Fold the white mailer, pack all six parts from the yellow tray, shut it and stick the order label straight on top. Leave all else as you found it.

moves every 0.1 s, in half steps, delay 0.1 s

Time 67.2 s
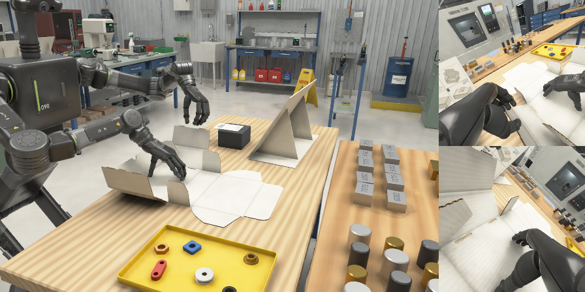C522 R457631522504600502600496492096t515488623i522606624m504606625r487607622l472602603e375588463 L476593555485595474425506565028t515474624i521432626m504432625r487431621l472429609e429583647

L527502465509538489500
Rm501506500 L528502463509538489500
L527502465507538488500
L524506466507538488500
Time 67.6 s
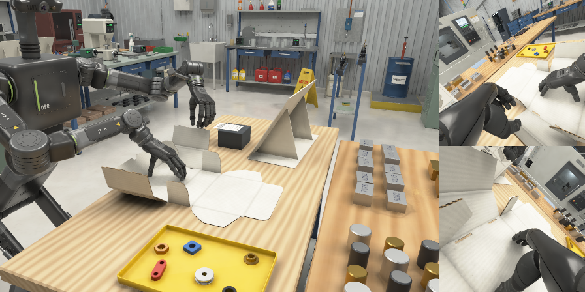C522 R457631522504600502600496492096t515487622i522606624m504606625r487607622l472602603e375588464 L480594549487598483445507583028t515475624i521432626m504432625r487431621l472429609e434581636

L523508467507538488500
L521510466507538488500
Rt502503500 L520512465506538490500
L517518466506538490500
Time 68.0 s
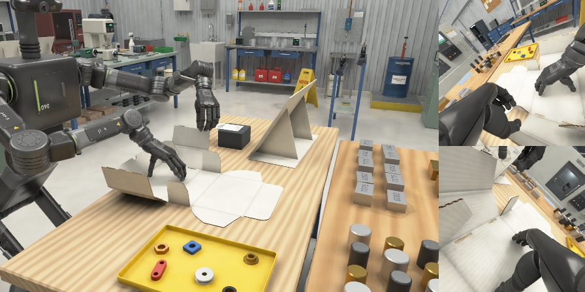C522 R457631522504600502600496492096t515487622i522606624m504606625r487607622l472602603e375588464 L483596545490599490465506594028t515475624i521432626m504432625r487431621l472429609e436578628

Rt502504501 L517518466507536488500
Rt502506502m502506501 L516522467507536488500
Rt502507502 L514522466507538488500
L511526467507538488500
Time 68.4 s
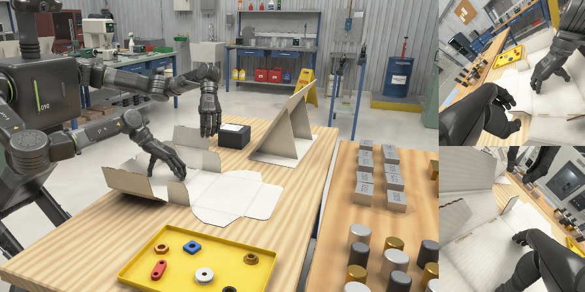C522 R457631522504600502600496492096t515487622i522606624m504606625r487607622l472603603e375588463 L486600538497600498494502600028t515475624i521432626m504432625r487431621l472429609e438574613

Rt502505501 L512524470507536488500
L509518482504524493500
Rm501505500 L505508492
hold
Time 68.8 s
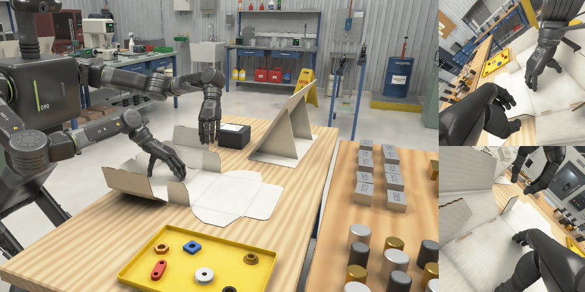C522 R457631522504600502600497492096t516488622i522606624m505607626r487607622l472603603e375588463 L488604535501600501511499599028t515475624i521432626m504432625r487431621l472429609e438571604

Rt501504501
hold
L504502500
hold
Rm501505500 L507504500
L510506499
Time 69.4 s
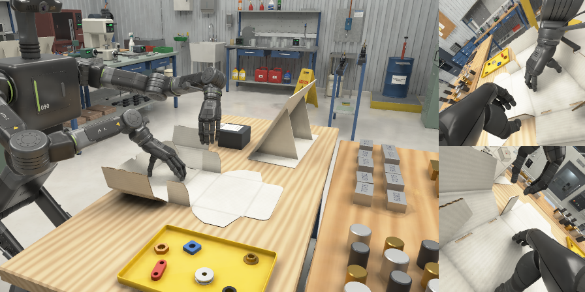C522 R457631522504600502600497492096t515488622i522606624m504607625r487607622l472603603e375588463 L488603535502600501511499599028t515475624i521432626m504432625r487431621l472429609e438571604

hold
Rm501504500
hold
hold
hold
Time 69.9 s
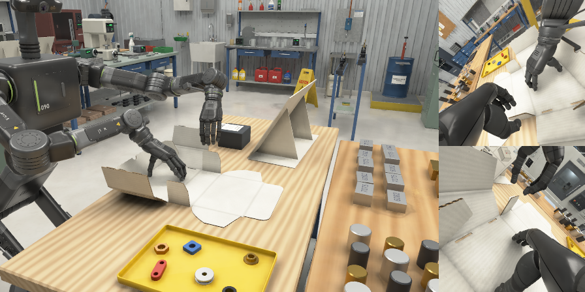C522 R457631522504600502600497492096t515488622i522606624m504607625r487607622l472603603e375588463 L489604535502600501511499599028t515475624i521432626m504432625r487431621l472429609e438571603

Rm500504501
hold
Rt501504501
hold
hold
Rm501504501
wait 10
Rm501503501
hold
hold
hold
hold
hold
hold
L503506499t500499500i500502500l500501500
Rm502503501 L505530496502502501500t500497500r500502500l500502500
L507558493502504501500t500492499i500504499m500502500
L508568491t500498500i500501500m500501500
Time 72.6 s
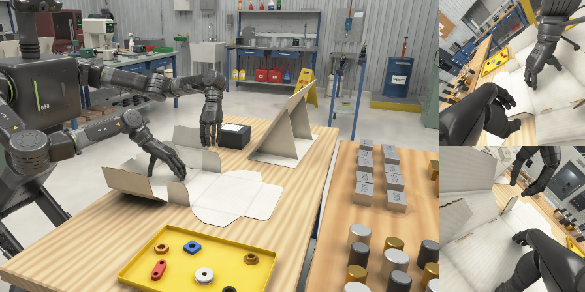C522 R457631522504600502600497492096t515488622i522606624m504607625r487607622l472603603e375588463 L489609535501600502512498599023t515471624i521434625m504432625r487433621l472431609e438573602

L505558492500504500500t500501500m500502500
Rm501503501 L505534496i500499500m500501500
Rt500504500 Lt500502500
hold
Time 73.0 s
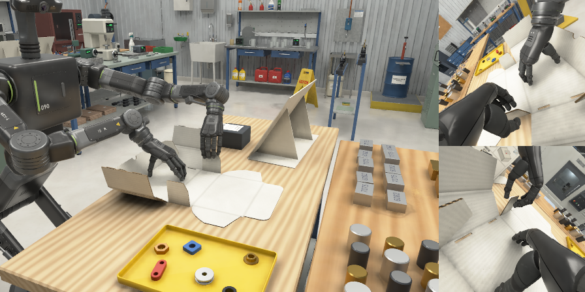C522 R457631522504600502600497492096t515488622i522606624m504607625r487607622l472603603e375588463 L489617534501600502514498599023t515472624i521434625m504434625r487433621l472431609e437575599

Rt500505501 L503502499t500498500i500503500m500503500r500502500l500503500
Lt500496500i500504500m500505500r500504500l500505500
Lt500496500i500504500m500505500r500504500l500505500
Lt500496500i500505500m500505500r500504500l500506500
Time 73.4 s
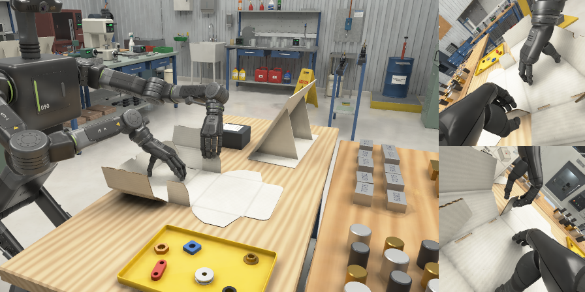C522 R457631522504600502600496492096t515487622i522606624m504606625r487607622l472603603e375588463 L489617534501600502514498599016t515469624i521438625m504438625r487436621l472436609e437575599

Lt500496500i500504500m500505500r500504500l500506500
Li500505500m500505500r500505500l500506500
Lt500496500i500505500m500505500r500505500l501506500
Lt500496500i500505500m500505500r500505500l501506500
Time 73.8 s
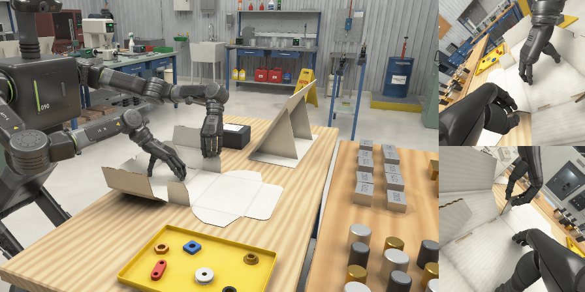C522 R457631522504600502600496492096t515487622i522606624m504607625r487607622l472603603e375588463 L489617534501600501514498599006t515465624i521443625m504444625r487442621l472443609e437575599

Lt500496500i500505500m500505500r500505500
Lt500498500i500502500m500501500r500501500l500501500
Lt501486495i499505497m500502498r501502499l501502499
Lt503473488i499511494m501505496r501504498
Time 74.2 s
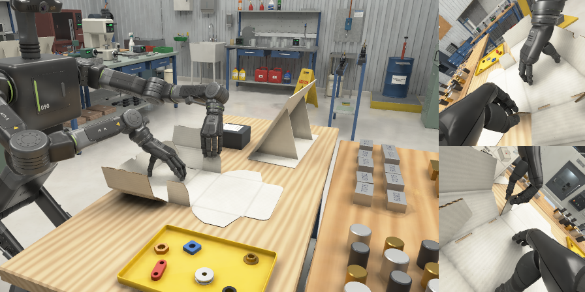C522 R457631522504600502600497492096t515488622i522606624m504607625r487607622l472603603e375588463 L489617534501600501514498599002t515464625i521449625m504446626r487444622l472446610e437575599

Lt504467483i499514493m501509495r501505498
Lt504469484i499512494
Lm500510495l502502499
Rm501502501 Lt504470485r500506497
